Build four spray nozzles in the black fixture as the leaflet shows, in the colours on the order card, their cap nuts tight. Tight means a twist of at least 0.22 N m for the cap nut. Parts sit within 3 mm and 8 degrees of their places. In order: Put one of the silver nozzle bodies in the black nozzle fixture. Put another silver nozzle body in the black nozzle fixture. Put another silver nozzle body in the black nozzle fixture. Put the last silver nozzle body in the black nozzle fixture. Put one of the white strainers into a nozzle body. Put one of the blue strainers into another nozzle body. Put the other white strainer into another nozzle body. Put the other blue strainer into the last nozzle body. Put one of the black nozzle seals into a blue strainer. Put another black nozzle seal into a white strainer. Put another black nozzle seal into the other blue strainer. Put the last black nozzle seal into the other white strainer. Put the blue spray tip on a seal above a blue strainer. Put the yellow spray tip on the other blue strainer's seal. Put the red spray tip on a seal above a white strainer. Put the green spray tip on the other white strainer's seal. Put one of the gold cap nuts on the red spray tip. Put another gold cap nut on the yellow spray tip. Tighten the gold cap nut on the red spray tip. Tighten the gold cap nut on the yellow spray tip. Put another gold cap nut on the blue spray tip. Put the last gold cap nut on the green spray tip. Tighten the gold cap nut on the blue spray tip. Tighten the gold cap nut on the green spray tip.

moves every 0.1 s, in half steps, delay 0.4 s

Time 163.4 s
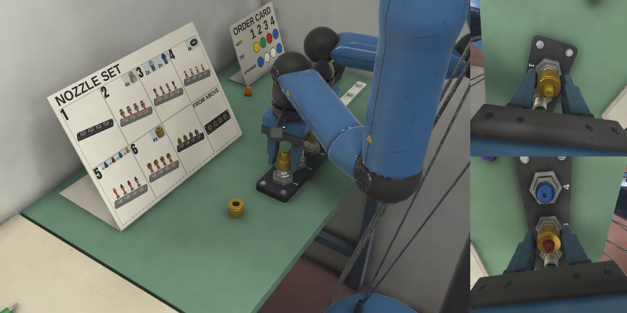C537 R548683515500600500596500472042e628627509 L530683489500600500405500531042e561627415

R500498500500392500500 L500500500500392500500
R501500498499408502500 L500500500500408500500
R501500498499450502500 L500498500500450500500
R500500500500486500500
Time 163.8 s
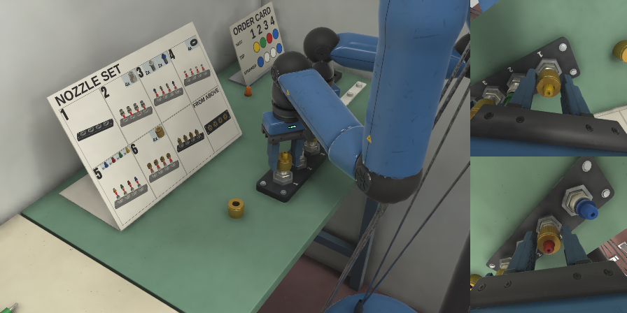C537 R548683515500600500585500553042e627627509 L530684489500600500413500450042e560627415

hold
hold
R500500500500502500481 L500500500500500500482
hold
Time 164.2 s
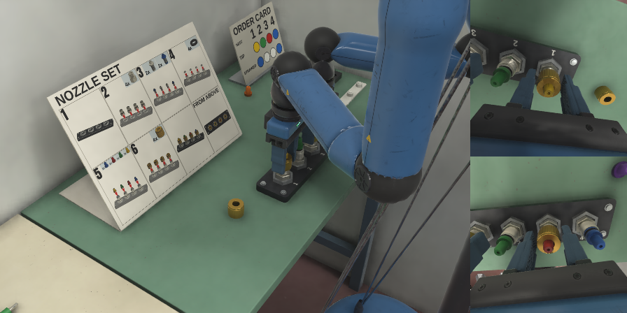C537 R548683515500600500546500589042e628626508 L530683489500600500451500413042e560627415

R500498500500500500500
hold
R500500500
hold
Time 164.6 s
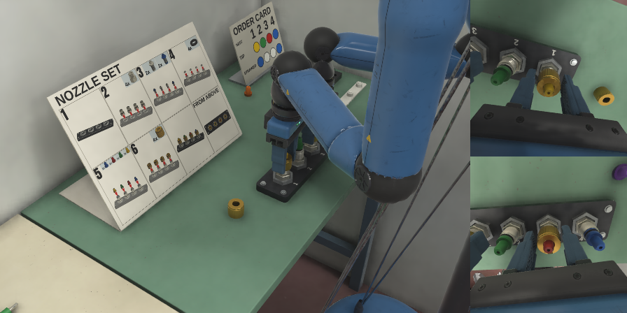C537 R548683515500600500547500588042e628627508 L530683489500600500451500413042e560627415

R500500500500518500500 L500500500500518500500
R500500500500560500500 L500500500500560500500
R500500500500594500500 L500500500500596500500
R500500500500608500500 L500500500500608500500
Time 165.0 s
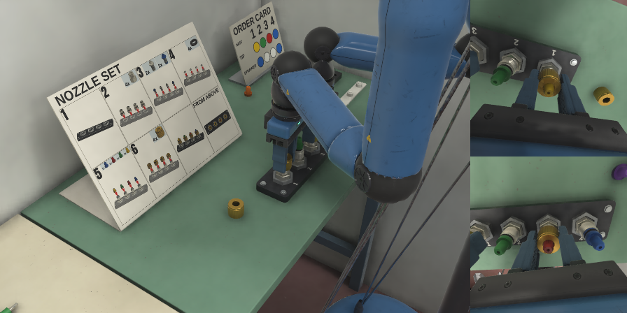C537 R548683515500600500547500588033e628627509 L530683489500600500450500413033e560627415

R500500500500608500500 L500500500500608500500
R500500500500608500500 L500500500500610500500
R500500500501610498500 L500500500498610499500
R498500499501610498500 L500500500498608499500
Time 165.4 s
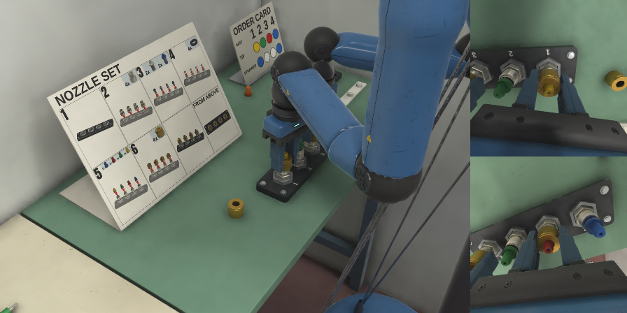C537 R548683515500600500584500554033e628627508 L530683489500600500414500449033e560627415

R498500499500608500500 L500500500500608500500
R500500500500608500500 L501500498500610500500
R500500500500610500500 L500500500500610500500
R498500499500610500500 L500500500498608499500
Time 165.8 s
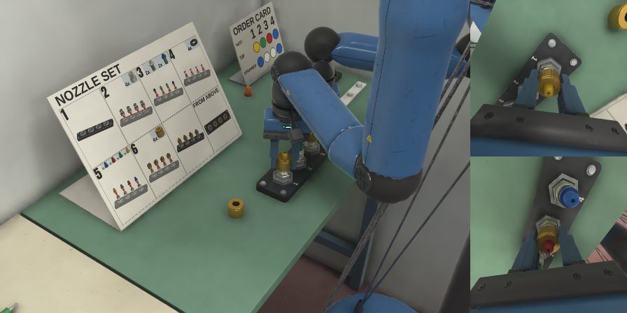C537 R548683515500600500596500473033e628627509 L530683489500600500405500530033e560627415

R498500499500610500500 L500500500498608499500
R498500499500610500500 L500500500500610500500
R500500500500608500500 L500500500500610500500
R500500500500608500500 L500500500500610500500
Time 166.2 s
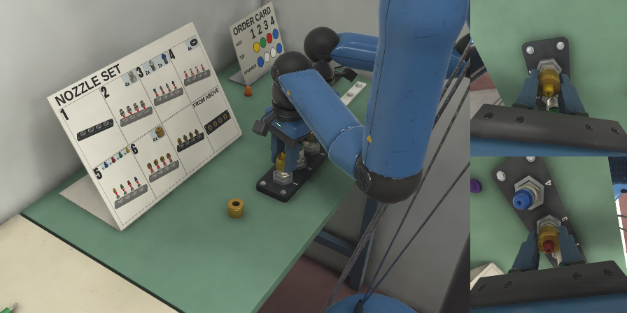C537 R548683515500600500545500411033e628627509 L530684489500600500458500591033e560627415

R500500500500592500500 L500500500500592500500
R500500500500550500500 L500500500500548500500
L500500500500514500500
hold
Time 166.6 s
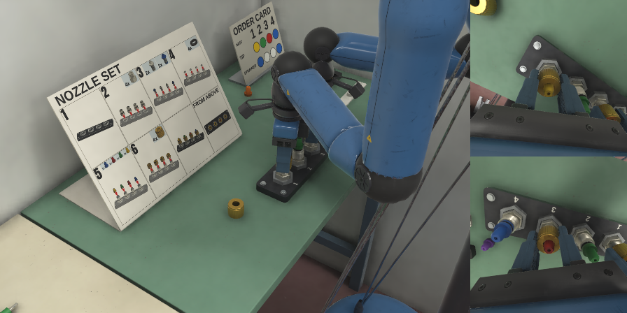C537 R548683515501600500464500407033e627627509 L530684489500600500540500592033e560627415

hold
R500500500500500500514 L500500500500500500514
R500500500500500500509 L500500500500500500509
hold
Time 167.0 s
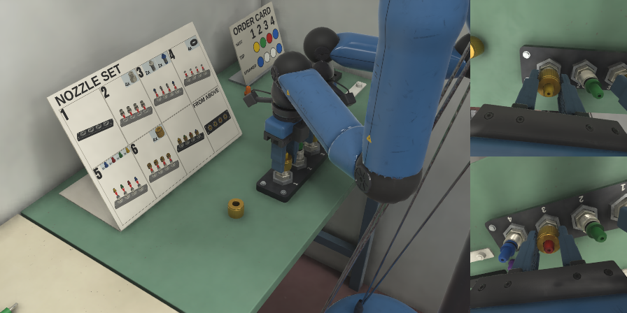C537 R548683515501600500436500423033e627627508 L530684489500600500567500575033e560627415

hold
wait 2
R500500500500482500500 L500500500500482500500
R500500500500440500500 L500500500500440500500
R500500500500406500500 L500500500500406500500
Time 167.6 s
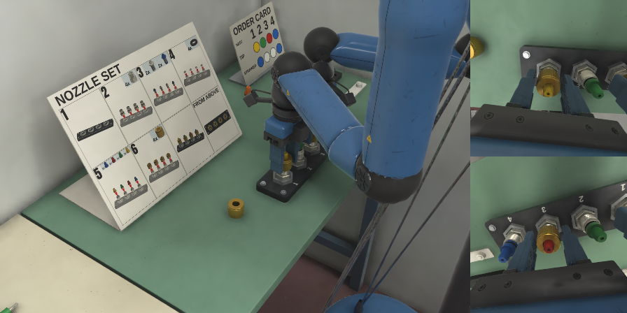C537 R548683515501600500436500423042e628627509 L530684489500600500567500575042e560627415

R500500500499392502500 L500500500500392500500
R500500500499390502500 L500498500500390500500
R500498500500392500500 L500498500500392500500
R500498500500392500500 L500500500500392500500
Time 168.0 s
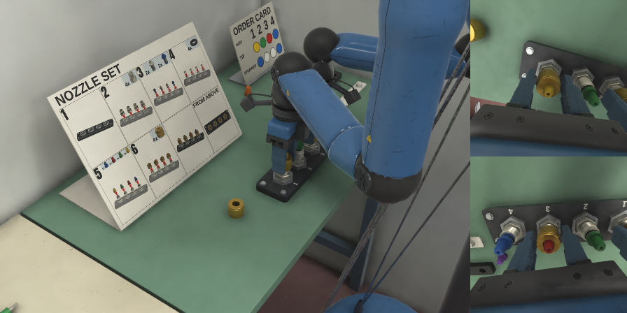C537 R548684515500600500472500404042e627627509 L530684489500600500531500595042e560627415

R500500500500392500500 L500500500500392500500
R500500500500390500500 L500500500500390500500
R500500500500390500500 L500500500500390500500
R500500500500390500500 L501500498500390500500
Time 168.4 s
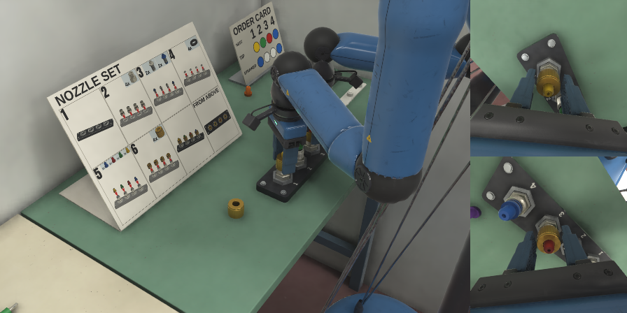C537 R548683515500600500552500415042e628627508 L530684489500600500451500587042e560627415

R500500500500392500500 L501500498500392500500
R500500500500392500500 L500498500500392500500
R501500498500392500500 L500498500500392500500
R500498500500390500500 L500500500500390500500
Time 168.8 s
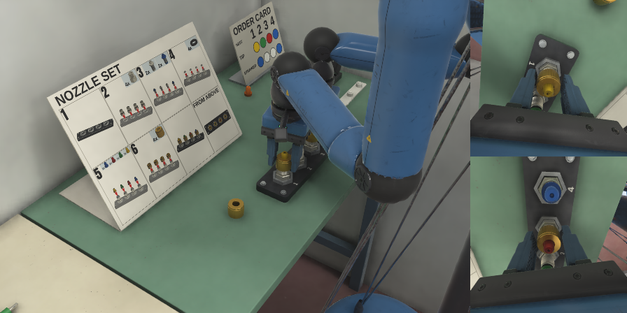C537 R548684515500600500598500482042e628627509 L530684489500600500402500521042e561627415

R500498500499390502500 L500500500500390500500
R500500500499408502500 L500500500500408500500
R500500500500452500500 L500500500500452500500
hold
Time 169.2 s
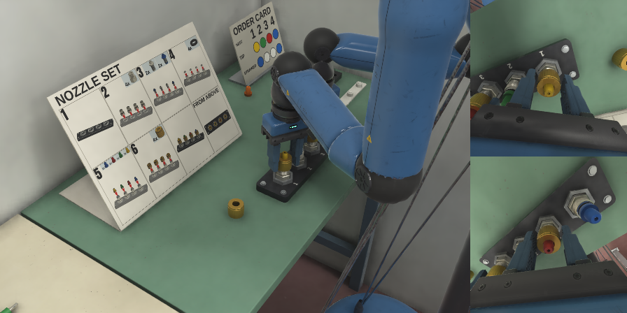C537 R548684515500600500579499561042e628627509 L530684489500600500419500441042e561627415

R500500500500498500500
L500500500500500500500
hold
hold
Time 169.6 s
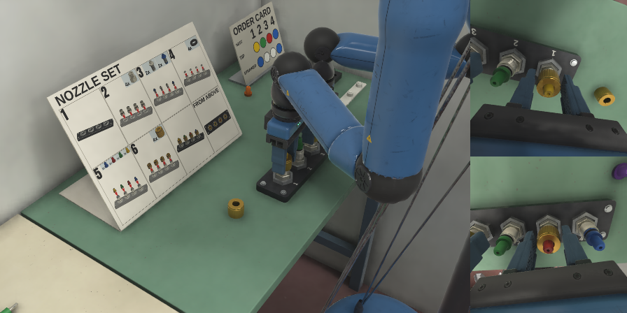C537 R548683515500600500547500588042e628627509 L530684489500600500450500413042e560627415

R500500500500502500482 L500498500500500500482
hold
R500498500500500500500
hold
hold
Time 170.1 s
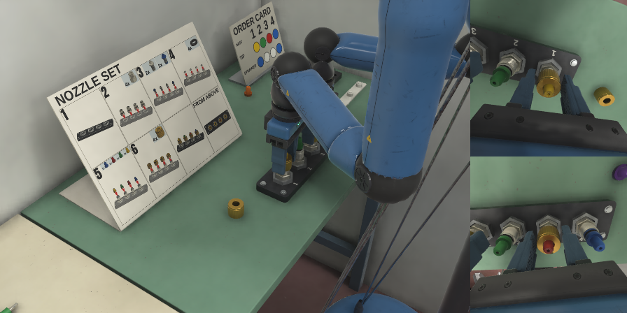C537 R548684515500600500546500589042e628627508 L530684489500600500450500413042e560627415

hold
R501500498500518500500 L500500500500518500500
R500500500500560500500 L500500500500560500500
R500500500500594500500 L500500500500594500500
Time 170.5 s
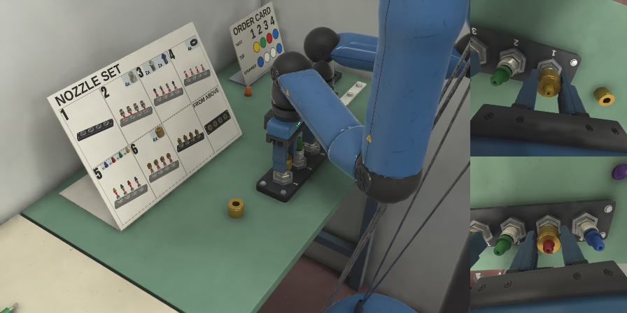C537 R548683515500600500547500588033e628627508 L530684489500600500450500413033e560627415

R500500500500606500500 L500500500500608500500
R501500498500610500500 L500500500500610500500
R500500500500610500500 L500500500500608500500
R498500499500608500500 L500500500500608500500
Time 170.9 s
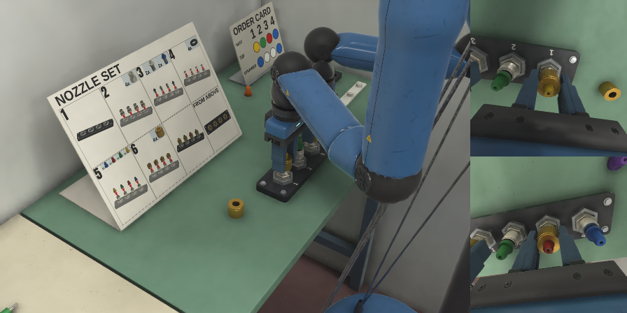C537 R548683515500600500571500570033e628627508 L530684489500600500426500432033e560627415

R498500499500608500500 L500500500500610500500
R498500499500610500500 L500500500500610500500
R498500499500610500500 L500500500500608500500
R498500499500610500500 L500500500500610500500
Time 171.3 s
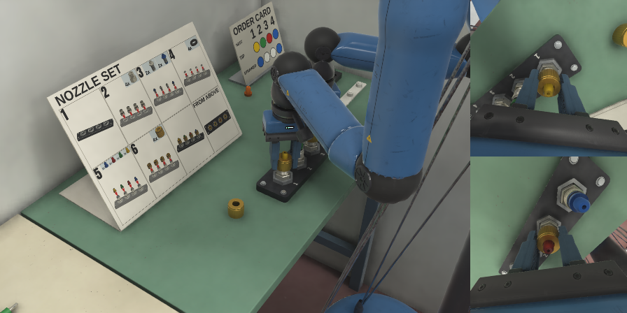C537 R548683515500600500600500494033e628626508 L530684489500600500400500509033e561627415

R498500499500608500500 L500500500500610500500
R498500499500608500500 L500500500500608500500
R498500499500610500500 L500500500500610500500
R500500500500610500500 L500500500500610500500
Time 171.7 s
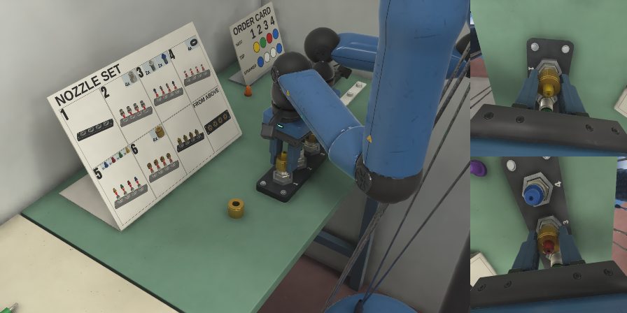C537 R548684515500600500562500422033e628627508 L530684489500600500440500580033e561627415

R500500500500608500500 L500500500500608500500
R500500500500592500500 L500500500500592500500
R500500500500550500500 L500500500500550500500
hold
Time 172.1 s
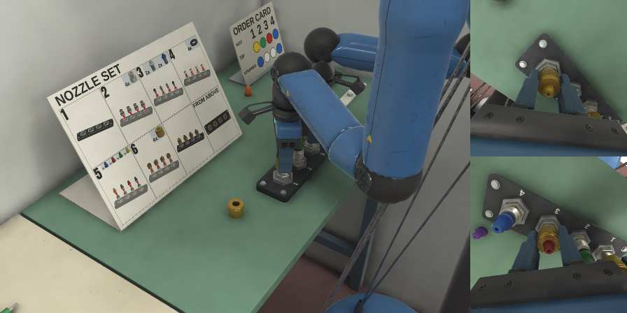C537 R548684515500600500484500401033e628627509 L530684489500600500520500598033e561627415

hold
R500500500500500500514 L500500500500500500514
R500500500500500500509 L500500500500500500509
hold
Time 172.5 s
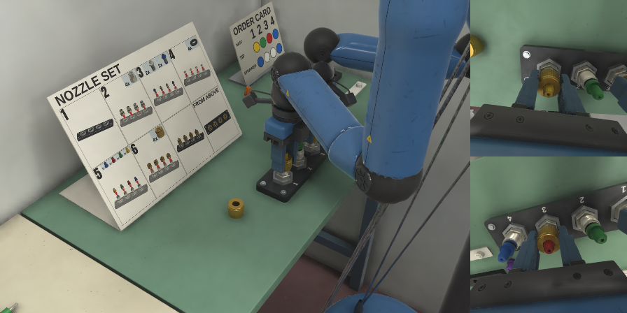C537 R548684515500600500436500423033e628627509 L530684489500600500566500575033e561627415

hold
hold
hold
R500500500500498500500 L500500500500498500500
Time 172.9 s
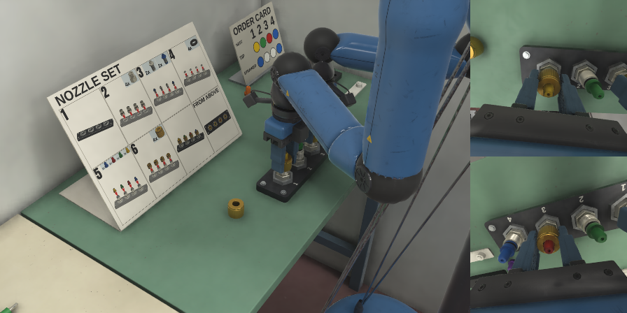C537 R548684515500600500436500423033e628627509 L530684489500600500567500575046e561627415

R500500500500462500500 L500500500500462500500
R500500500500418500500 L500500500500418500500
R500500500500396500500 L500498500500396500500
R500500500500392500500 L500498500500392500500
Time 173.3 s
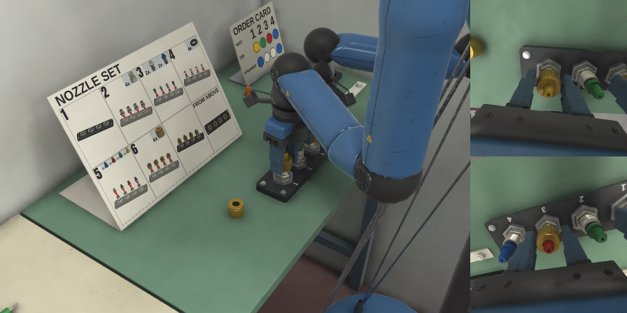C537 R548684515500600500436500423042e628627509 L530684489500600500566500575042e561627415

R500500500500392500500 L500500500500392500500
R500498500500390500500 L501500498500390500500
R500498500498390499500 L501500498500390500500
R500500500498392499500 L500500500500392500500
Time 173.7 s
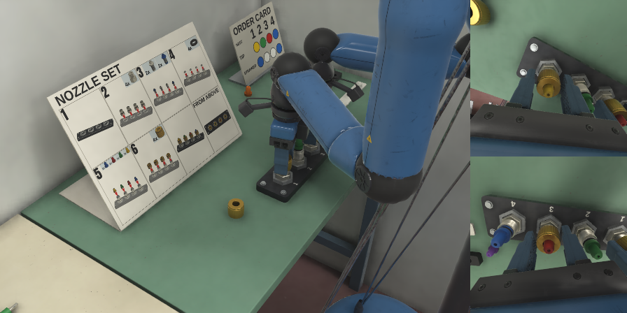C537 R548684515500600500493500400042e628627509 L530684489500600500511500599042e561627415

R500500500500392500500 L500500500498392499500
R500500500499390502500 L500500500498390499500
R500500500499390502500 L500500500500390500500
R500500500500392500500 L500498500500392500500
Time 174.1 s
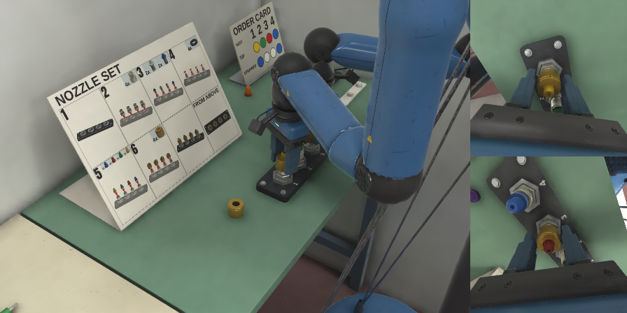C537 R548684515501600500569500428042e627627509 L530684488500600500433500575042e561627415

R500498500500392500500 L500498500500392500500
R500498500500390500500 L500500500500390500500
R500500500500392500500 L500500500500392500500
R501500498500394500500 L500500500500394500500
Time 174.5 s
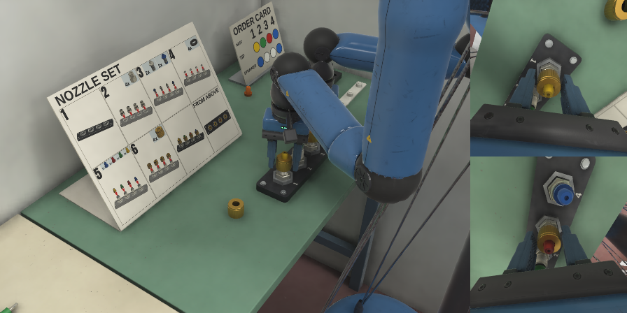C537 R548684515500600500600500503042e627627508 L530684489500600500400500500042e561627415

R500500500499428502500 L500500500500428500500
R500500500500472500500 L500500500500472500500
R500500500500496500500
hold
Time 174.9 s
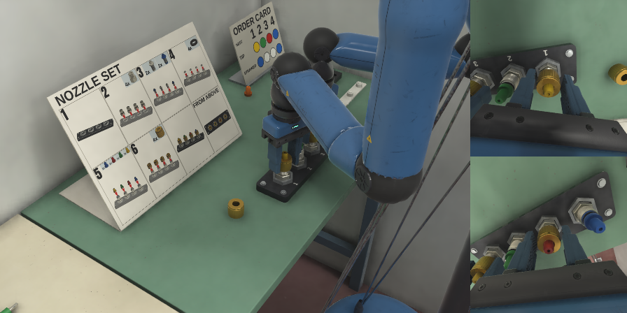C537 R548684515501600500565500576042e627627509 L530684489500600500432500426042e561627415

R500500500500500500482 L500498500500502500482
R500498500500500500500
hold
hold
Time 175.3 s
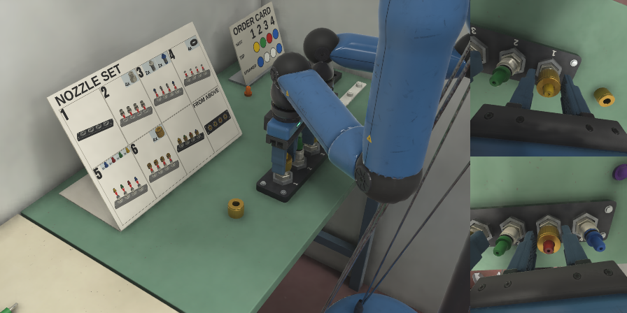C537 R548684515500600500546500589042e628627509 L530684489500600500451500413042e561627415

hold
hold
R501500498500504500500 L500500500500502500500
R501500498500538500500 L500500500500538500500
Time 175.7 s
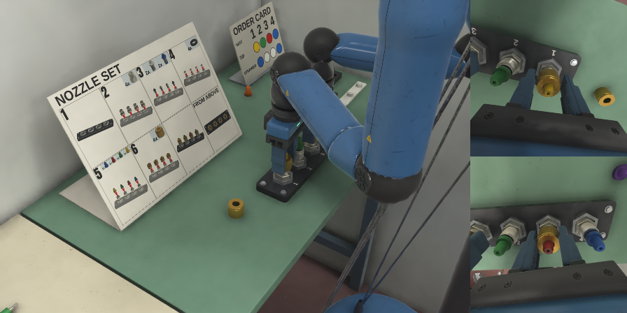C537 R548684515500600500546500589033e627627508 L530684489500600500450500413037e560627415

R501500498500582500500 L500500500500582500500
R500500500500604500500 L500500500500604500500
R500500500500608500500 L500500500500608500500
R500500500501608498500 L500500500500608500500
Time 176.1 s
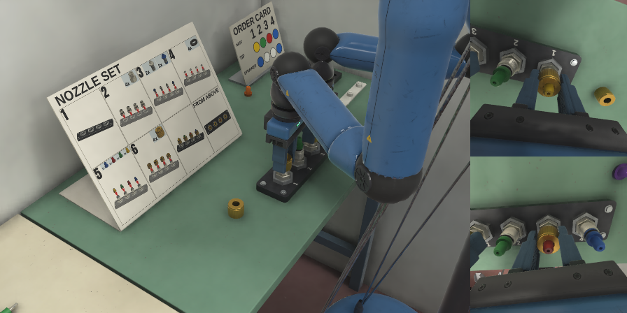C537 R548684515500600500551500586033e628626508 L530684489500600500446500416032e560627415

R500500500501608498500 L500500500500608500500
R500500500500610500500 L500500500500610500500
R500500500500610500500 L500500500500610500500
R498500499500610500500 L500500500500610500500
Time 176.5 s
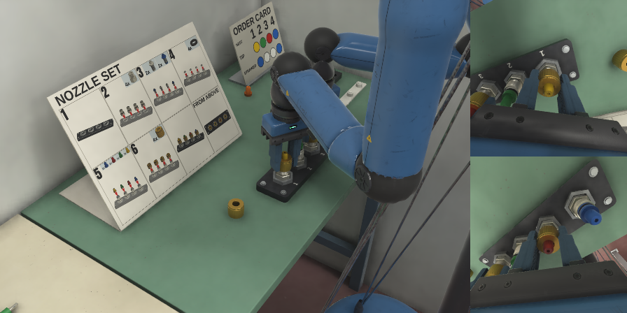C537 R548684515500600500597500525033e628627508 L530684489500600500402500478032e560627415

R498500499500608500500 L500500500500610500500
R500500500500608500500 L500500500500608500500
R500500500500610500500 L500500500500608500500
R500500500500610500500 L500500500500610500500
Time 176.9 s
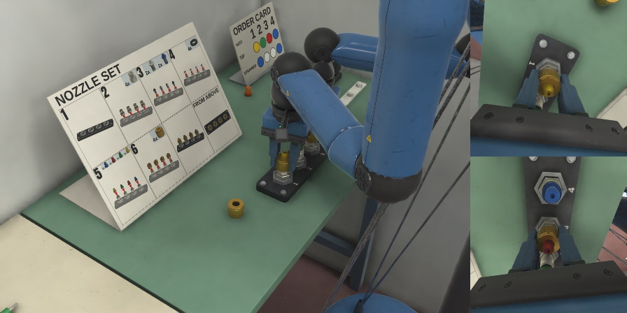C537 R548684515500600500584500445033e628627508 L530684489500600500418500558032e560627415

R500500500500610500500 L500500500500610500500
R500500500500610500500 L500500500500610500500
R500500500500606500500 L500500500500606500500
R500500500500570500500 L500500500500570500500
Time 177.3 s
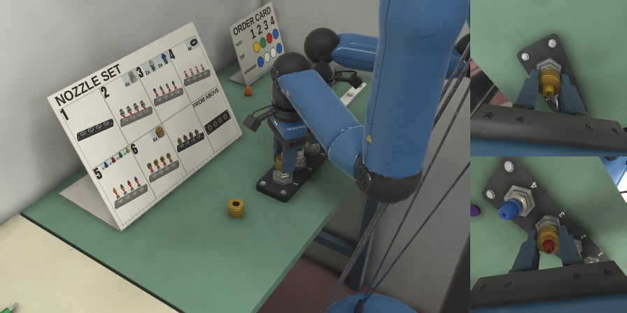C537 R548684515500600500515500401032e628627508 L530684489500600500488500599032e560627415

R500500500500528500500 L500500500500528500500
hold
hold
R500500500500500500514 L500500500500500500514
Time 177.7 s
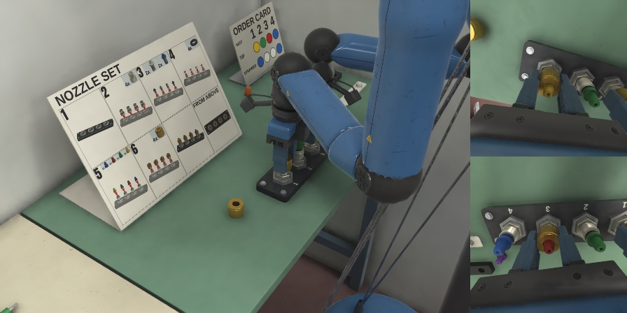C537 R548684515500600500441500419032e628626508 L530684489500600500562500578032e560627415

R500500500500500500510 L500500500500500500510
hold
hold
hold
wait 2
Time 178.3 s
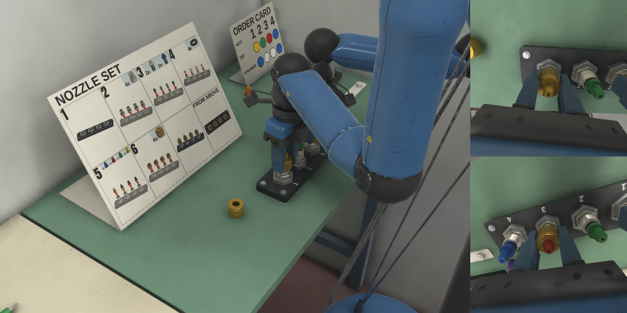C537 R548684515500600500436500423032e628626509 L530684489500600500567500574032e561627415

hold
R500500500500496500500 L500500500500496500500
R500500500500462500500 L500500500500462500500
R500500500500418500500 L500500500500418500500
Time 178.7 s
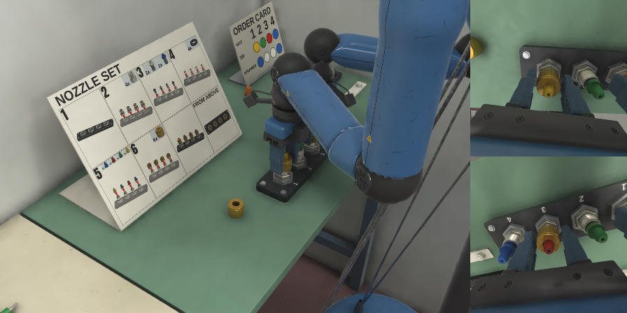C537 R548684515500600500436500423042e628627509 L530684489500600500567500574042e561627415

R500500500500396500500 L500500500500396500500
R500500500498392499500 L500500500500392500500
R500500500498392499500 L500498500500392500500
R500498500500390500500 L500498500500390500500
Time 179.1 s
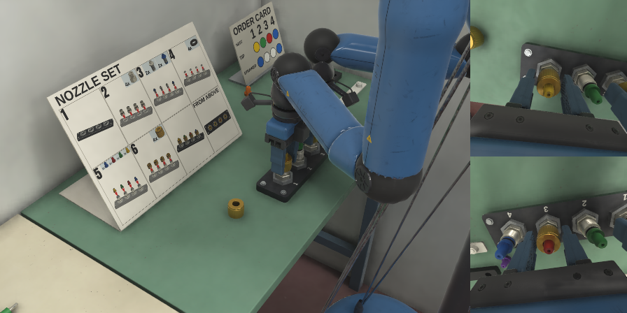C537 R548684515500600500463500407042e628627508 L530684489500600500541500591042e561627415

R501498498500390500500 L500500500500390500500
R501500498500392500500 L500500500500392500500
R500500500500392500500 L500500500500392500500
R500500500500390500500 L500500500500390500500
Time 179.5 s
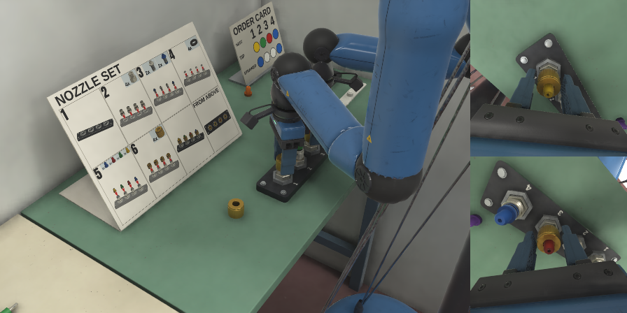C537 R548684515500600500544500410042e627627509 L530684489500600500459500591042e561627415

R500500500499390502500 L500500500500390500500
R500500500499392502500 L500500500500392500500
R500498500500392500500 L501500498500392500500
R500498500500392500500 L501498498500392500500
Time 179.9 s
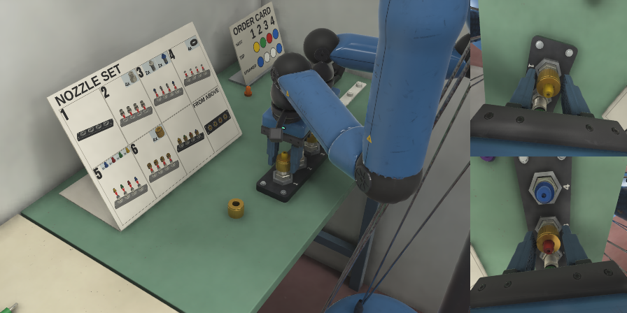C537 R548684515500600500596500472042e627627509 L530684489500600500405500531042e561627415

R500500500500392500500 L500498500500392500500
R500500500500394500500 L500500500500394500500
R500500500500428500500 L500500500500428500500
R500500500500472500500 L500500500500472500500
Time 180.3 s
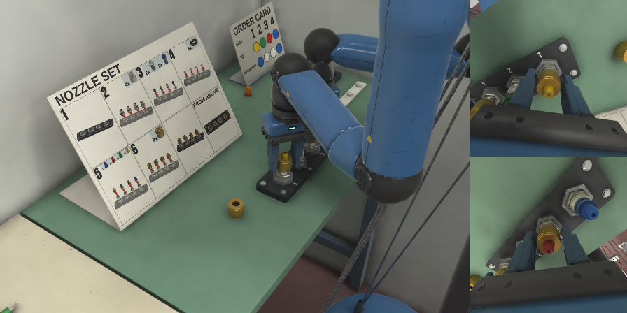C537 R548684515500600500585500552042e628627508 L530684488500600500413500451042e561627415

hold
hold
R500498500500500500480 L500500500500500500480
hold
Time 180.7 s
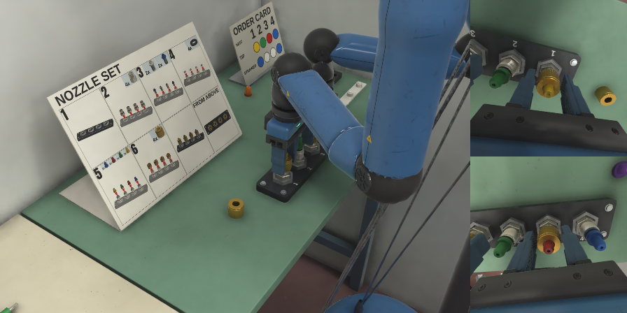C537 R548684515500600500547500588042e628627509 L530684488500600500450500413042e561627415

R500500500
hold
hold
L500498500
R500500500500516500500 L500498500500516500500
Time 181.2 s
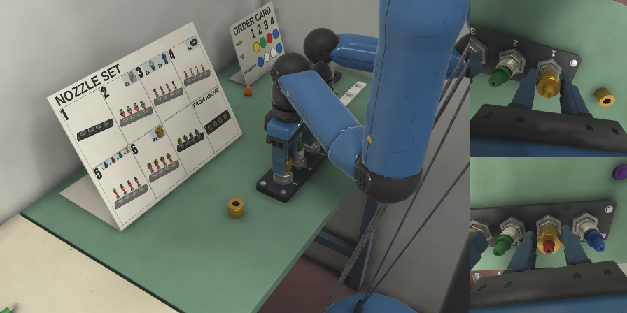C537 R548684515500600500546500589034e627627509 L530684489500600500450500413034e560627415

R500500500500552500500 L500498500500554500500
R500500500500580500500 L500498500500584500500
R500500500500590500500 L500498500500594500500
R500500500500592500500 L500498500500596500500
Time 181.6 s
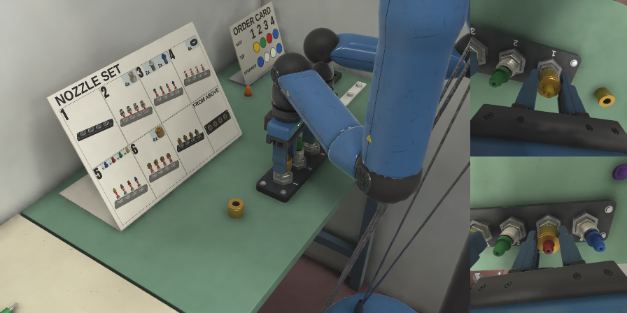C537 R548684515500600500551500586033e627627509 L530684489500600500446500416033e560627415

R500500500500592500500 L500498500498596499500
R500500500501592498500 L500498500498596499500
R500500500501592498500 L500500500500596500500
R500500500500592500500 L500500500500598500500
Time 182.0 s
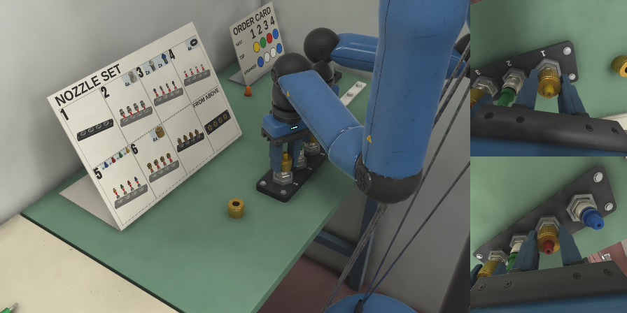C537 R548684515500600500593500538033e628627508 L530684489500600500405500469033e561627415

R500500500500592500500 L500500500500598500500
R498500499500590500500 L500500500500594500500
R498500499501584498500 L500498500500586500500
R498500499500576500500 L500498500500576500500
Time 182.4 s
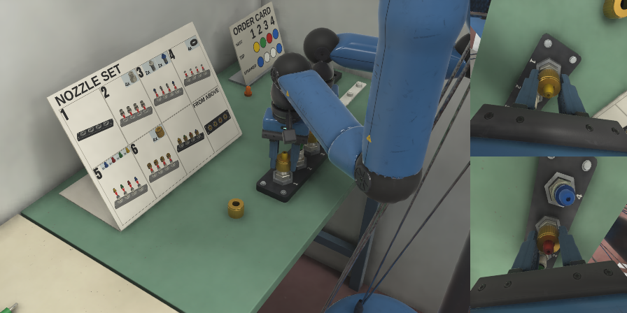C537 R548684515500600500595500468033e628626508 L530684489500600500409500541033e560627415

R498500499500566500500 L500498500500566500500
R500500500500554500500 L500500500500556500500
R500500500500544500500 L500500500500546500500
R500500500500538500500 L500500500500538500500
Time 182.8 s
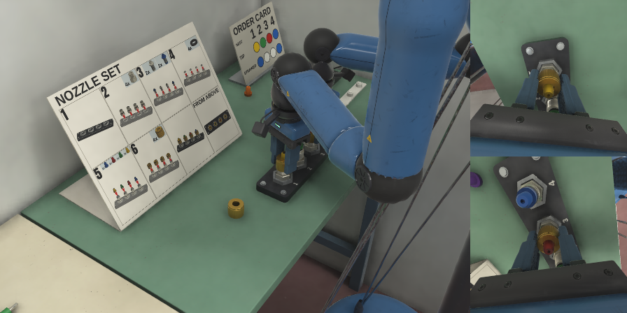C537 R548684515500600500557500418033e628627509 L530684489500600500453500588033e560627415

R500500500500530500500 L500500500500532500500
R502500501500522500500 L500500500500524500500
R503500500500514500500
hold
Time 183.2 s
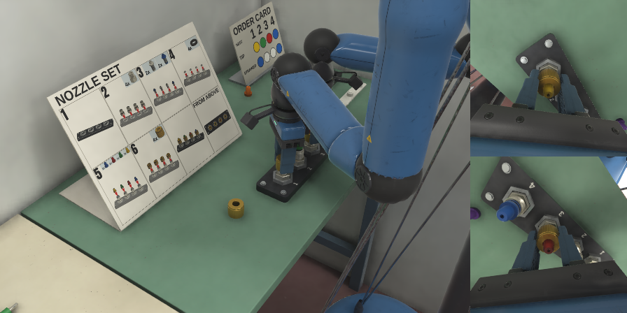C537 R548684515500600500526500403033e628627509 L530684489500600500485500599033e560627415

hold
R500500500500508500500
R500500500500516500500
R500500500500522500500
